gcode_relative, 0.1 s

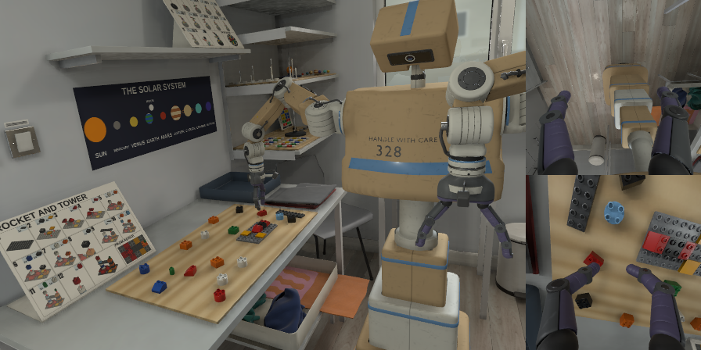R -80 -606 73, 0 1 -100, 98 22 0, 39, tips 0 -29 146, 0 27 147. L 390 120 234, 0 0 -100, 0 -100 0, 126, tips 0 75 146, 0 -74 147. Base. Camera 1113 109 591, -83 -48 -27, -47 87 -10

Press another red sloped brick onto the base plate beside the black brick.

T1 G91 G1 X-5.6 Y-2.6 Z-0.6 A-0.2 B0.1 C-8.5 S39.5
